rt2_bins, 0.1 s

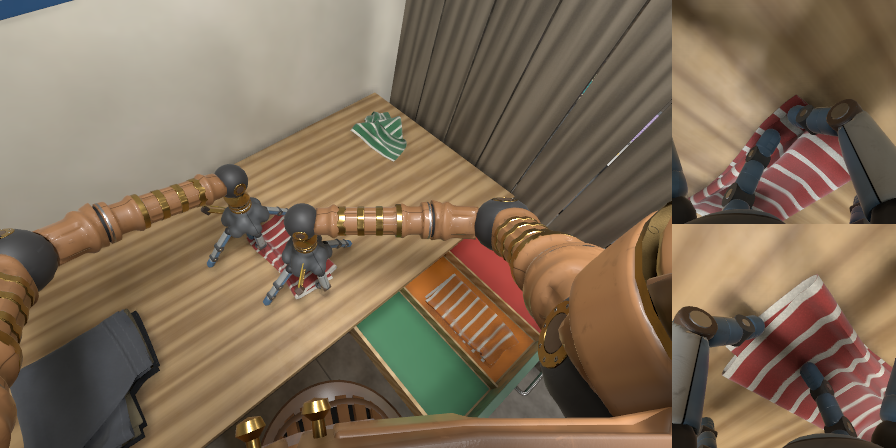R 516 -50 839, 1 0 -100, 92 40 1, 63, tips 0 -41 179, 146 0 157, 0 41 179, -146 0 158. L 673 94 840, 0 0 -100, 91 41 0, 20, tips 0 19 179, 146 0 158, 0 -20 179, -146 0 158. Base. Head -15 57. Camera 105 -18 1738, 52 -14 -84, -26 -97 0

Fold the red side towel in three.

0 128 128 128 128 128 128 171 128 128 128 128 128 128 128 128 128 128 128 128 127 128 134 128 128 128 197 128 134 128 128 128 128 128 122 128 128 128 128 128 128 128 128 128
